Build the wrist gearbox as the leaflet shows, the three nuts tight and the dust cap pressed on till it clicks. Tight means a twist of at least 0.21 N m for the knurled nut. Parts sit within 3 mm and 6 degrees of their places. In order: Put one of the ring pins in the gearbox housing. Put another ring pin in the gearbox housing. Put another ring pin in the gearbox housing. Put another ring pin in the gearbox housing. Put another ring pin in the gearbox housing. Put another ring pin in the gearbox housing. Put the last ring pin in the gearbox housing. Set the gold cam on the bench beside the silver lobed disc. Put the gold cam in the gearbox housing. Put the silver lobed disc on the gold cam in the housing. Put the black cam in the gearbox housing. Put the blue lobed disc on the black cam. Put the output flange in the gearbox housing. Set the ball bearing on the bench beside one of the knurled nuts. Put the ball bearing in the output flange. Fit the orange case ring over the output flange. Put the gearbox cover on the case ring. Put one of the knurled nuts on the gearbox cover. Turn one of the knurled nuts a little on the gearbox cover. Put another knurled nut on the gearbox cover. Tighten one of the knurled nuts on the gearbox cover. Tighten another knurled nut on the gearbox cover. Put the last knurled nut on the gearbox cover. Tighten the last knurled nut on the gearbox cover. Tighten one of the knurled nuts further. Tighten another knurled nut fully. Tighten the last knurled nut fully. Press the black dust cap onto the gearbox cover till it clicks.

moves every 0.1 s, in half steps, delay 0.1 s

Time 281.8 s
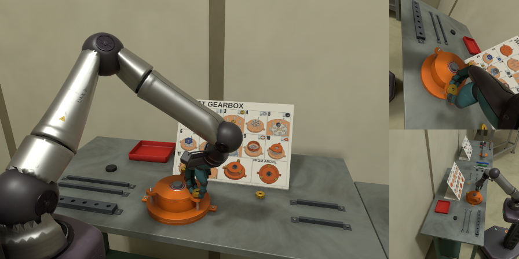C521 R500625443500600499464501593021t515528624i524564625m506565625r490541557l478541551e443522431

R499498498502644499500t502516496i499494499m500493498
R499498498502624499500t500506499i500498500m500498500e402470492
R499498498502594499500t500499500i500501500m500502500r500499501
R499498498500538500500t500498500i500504500m500504500
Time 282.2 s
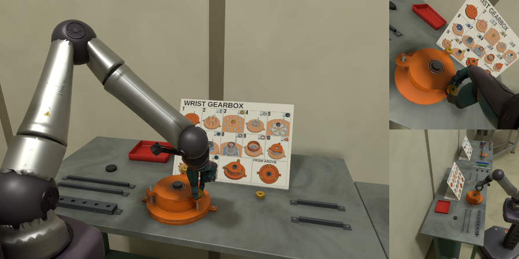C521 R499625443500600500530500595022t514527625i524564625m506565625r490542556l478541551e431517429

R499500498499482498500t501497500i500504500
R501500497499426498500i500503500
R501500497500388500500i500501500
R501498497500366500500e598540513
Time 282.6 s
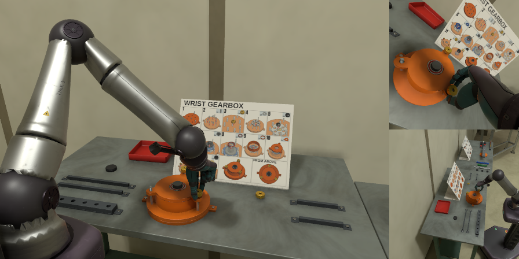C521 R499625443501600500518500598029t515524625i524569625m506569625r490541557l478541551e430517429

R500498496501356502500
R499500494501352502500
R499500494501352502500
R500500496499352503500r500500501l500500501
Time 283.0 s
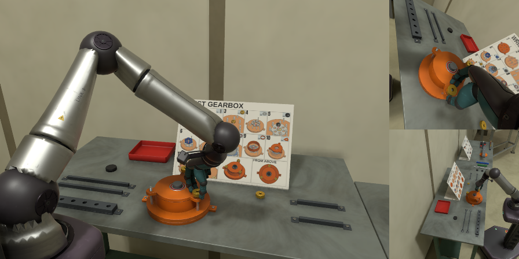C521 R499625443501600500441501581030t515523625i524569625m506569625r490541557l478541551e445523431

R500498496499354503500m500501500r500499503l501498503
R499498498499354503500i500501500r500499506l501498505
R499498498501358502500t500507500i500496500m500495500r500500508l501498508
R499498498500376500500m500495500
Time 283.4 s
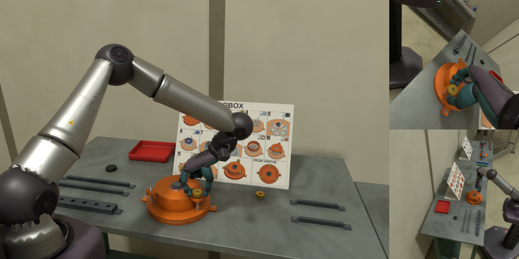C521 R499625443500600501401500511030t515524625i524569625m506569625r491540562l479539555e451531435

R499498498498406501500t500506500i500496500m500495500
R500498500498462501500t500500499i500495500m500499500
R499500498498518501500t500507498i500498500m500497499
R499500498500574500500t500515496i499496499m500494498r500500497l500500498
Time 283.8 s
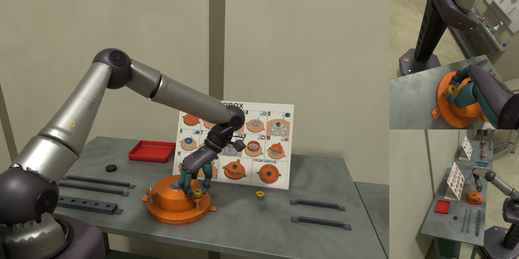C521 R499625443500600500406500466024t516526625i524565626m506566626r490541566l479539560e449533438

R499500498500612500500t501518495i499495498m500493497
R499498498500634500500i499494498m500492497l501500497
R499498498500644500500t503519495i499493498r499500497l501501497
R497498499502646499500t503520494i498492497m499490496
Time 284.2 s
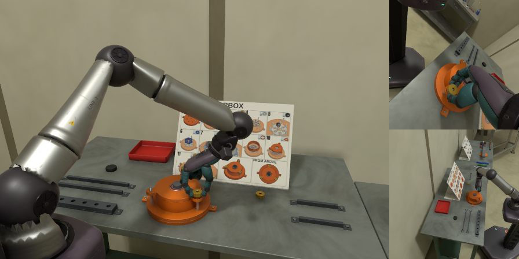C521 R500625443500600500407500536021t514528624i524564625m506565625r490541563l479539557e451530434

R499498498502648499500t503521493r500500497l500500498
R497498499502648499500r500500497l500500498e442454484
R500498500502648499500l500500498
R500498500502646499500r500501497l500501498
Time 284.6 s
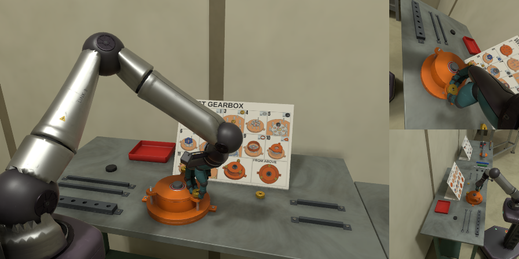C521 R499625442500600500455501589021t515529624i524565625m505565625r490540560l479540554e446524431

R500498500502642499500t502516495i499493498m500493497
R499498498502624499500t500506499i500498500m500498500r500500501l501500500
R499496498500594500500t499500500i500501500m500502500l500499501e418480493
R499498498500538500500t500498500i500504500m500504500
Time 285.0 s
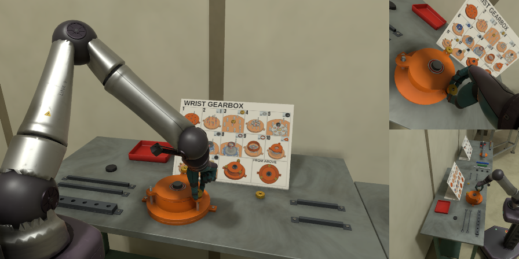C521 R499625443500600500536500593023t515527625i524565625m505565626r490541559l479540553e428516429

R499498498499480498500t501497500i500504500m500504500
R501500497499424498500
R501500497499386498500i500501500
R501500497500366500500t500499500m500501500r500500501l501500501e598540513
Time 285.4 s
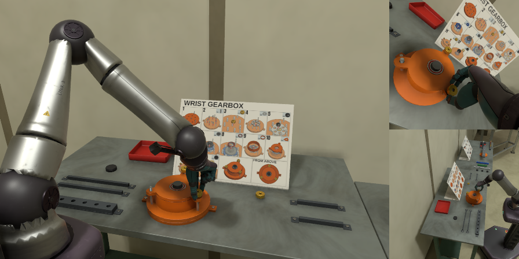C521 R499625443501600499509501600030t516524625i524569625m505569625r490541560l478539554e434518430

R500498496501356502500
R499498494501354502500
R499498494501352502500
R500498496501352502500l500500501
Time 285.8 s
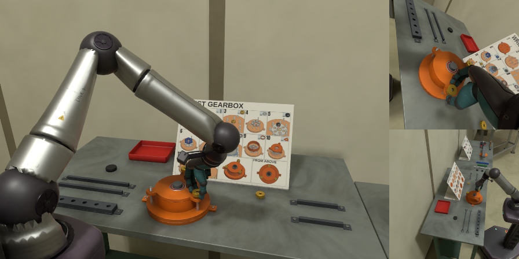C521 R499625443502600500442501581030t516523625i524568625m506570625r490541560l479539555e445523432

R500500496499352503500r500500502l500500502
R501500497499354503500i500501501r500500504
R499498498499358503500t499506500i500497501m501495500r500500505l500500504
R499498498498376501500i500496500
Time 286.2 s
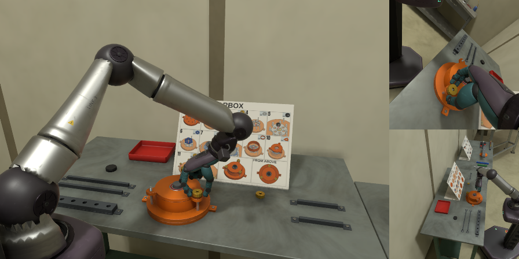C521 R500625443501600501401501511031t516523625i524569625m506569625r490540563l479539557e451531435

R497498499498406501500t500506500i500494500m501495500
R499498498498462501500t500501500i500494500m500499500
R499498498500518500500t500505499i500498500m500498499
R499500498500574500500t500513496i499496498m500495498r500500498l500500499
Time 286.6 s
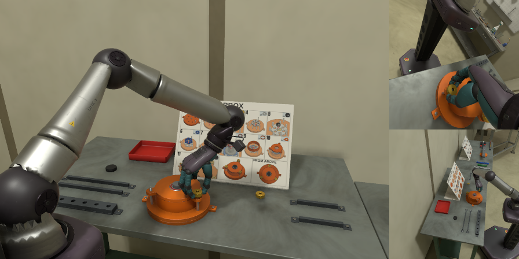C521 R499625443500600500406500466024t516526625i524564626m506566626r490541566l479539559e448534438

R499500498500614500500t501518495i499494497m500493497r500500497l501500497
R499500498500636500500t502516495
R499498498501644502500t502518495i499493498m499492497r500500497l501501497
R499498498503646501500t503519494i498492498m499491497r500500497
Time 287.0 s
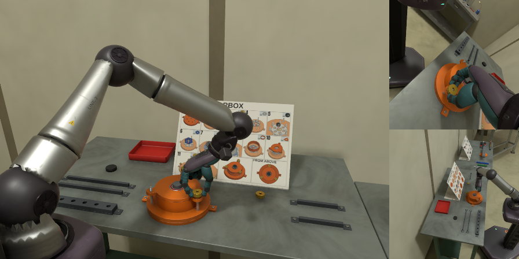C521 R499625442501600500407501536021t514528624i524564625m507565625r490540563l479539556e451530434

R500498500502646499500t503521493m499490496l500500498e460456481
R498498501502646499500i498491497r500500497l500500498
R498498501500646500500t503520494l500500498
R500498500502646499500m500491497r500501497l500501498
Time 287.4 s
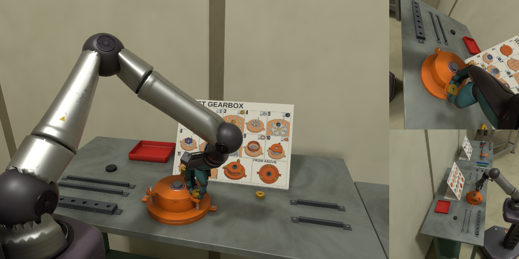C521 R499626443500600500455500589021t515528624i524564625m506564625r490540560l479540554e446524432

R499498498502644499500t502516496i499493498m500494498r500500498e397460490
R499498498502624499500t500506499i500498500m500498500r500500501l500500501
R498498496500598500500t499499500i500502500m500502500
R498498496500560500500t500497500i500504500m500503500
